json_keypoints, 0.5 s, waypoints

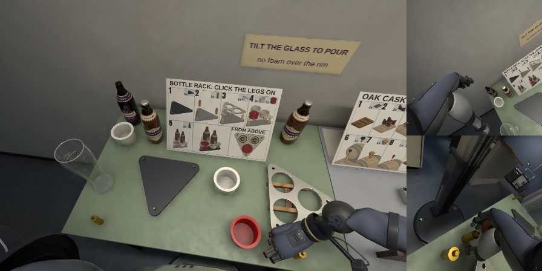R 223 -209 907, 0 0 -100, -50 87 0, 42, tips 15 18 124, 24 75 125, 7 76 125, -10 40 66, -21 39 59. L 428 361 1522, 0 0 -100, -100 0 0, 96, tips 15 12 123, 21 -106 124, 4 -106 125, -13 -107 122, -28 -104 102. Base. Head 9 54. Camera 122 11 1599, 57 9 -81, 15 -99 0
{"right": {"points": [223.7, -208.9, 1026.5, 238.9, -235.6, 906.5, 207.8, -181.8, 906.6], "thumb": [15.1, 18.1, 124.0], "index": [23.8, 75.2, 125.2], "middle": [6.8, 75.5, 124.9], "ring": [-9.8, 40.2, 65.9], "little": [-21.0, 39.1, 59.5]}, "left": {"points": [427.6, 360.9, 1641.9, 369.5, 360.9, 1521.9, 485.5, 360.9, 1521.9], "thumb": [15.0, 12.0, 123.1], "index": [21.1, -105.7, 124.2], "middle": [4.0, -106.2, 125.3], "ring": [-12.6, -106.9, 121.5], "little": [-28.2, -104.4, 102.2]}, "base": [0.0, 0.0, 0.000], "head": [0.154, 0.950]}

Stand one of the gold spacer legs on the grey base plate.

{"right": {"points": [223.6, -209.2, 1023.8, 237.8, -233.8, 903.8, 209.2, -184.5, 903.8], "thumb": [15.1, 22.1, 124.0], "index": [23.8, 71.2, 125.2], "middle": [6.8, 71.5, 124.9], "ring": [-9.9, 40.3, 65.6], "little": [-20.8, 39.1, 59.5]}, "left": {"points": [427.2, 361.1, 1642.0, 369.2, 361.1, 1522.0, 485.2, 361.1, 1521.9]}, "base": [0.0, 0.0, 0.001]}
